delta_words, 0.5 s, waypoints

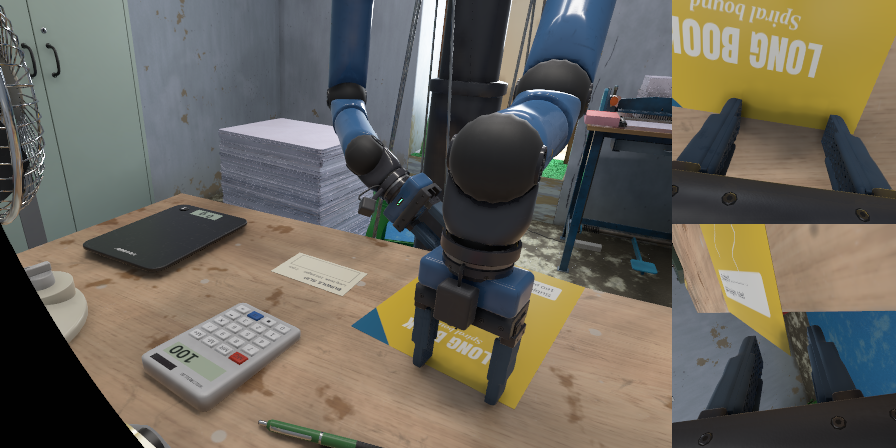R 206 314 679, 65 52 -55, -40 85 33, 40. L 137 311 361, 0 100 0, 77 0 -64, 70. Camera 325, 1 39 92, 100 -3 0

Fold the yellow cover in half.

R right 17 down 1 near 16 L right 1 down 5 away 1 tipaway 0 open 1
